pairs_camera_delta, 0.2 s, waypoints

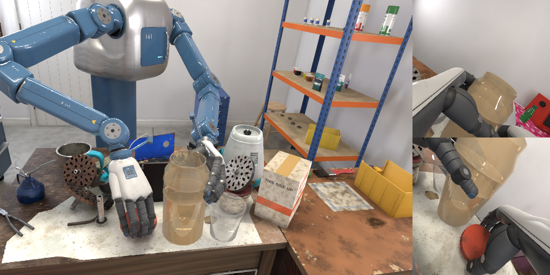R -215 252 882, -10 90 42, 57 40 -72, 104, tips 21 6 177, 30 131 178, 6 130 178, -18 127 173, -39 129 154. L -54 138 842, -58 59 -56, -78 -21 58, 133, tips 22 12 176, 30 -147 177, 5 -139 178, -18 -138 172, -39 -138 151. Camera 1436, 10 -90 -43

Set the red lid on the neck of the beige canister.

R: position x=+0 y=-45 z=-22 rotation rx=+0.1 ry=-0.5 rz=-0.2 grip=-15 thumb thumb_x=+1 thumb_y=+25 thumb_z=-1 index index_x=-1 index_y=-16 index_z=+1 middle middle_x=+0 middle_y=-9 middle_z=+0 ring ring_x=+0 ring_y=+0 ring_z=+0 little little_x=+0 little_y=+0 little_z=+0 | L: position x=-1 y=+0 z=+0 rotation rx=+0.1 ry=+0.0 rz=+0.0 grip=-15 thumb thumb_x=+0 thumb_y=-35 thumb_z=+5 index index_x=-1 index_y=+20 index_z=+5 middle middle_x=+0 middle_y=+17 middle_z=+0 ring ring_x=+0 ring_y=+4 ring_z=+0 little little_x=+0 little_y=+3 little_z=+1
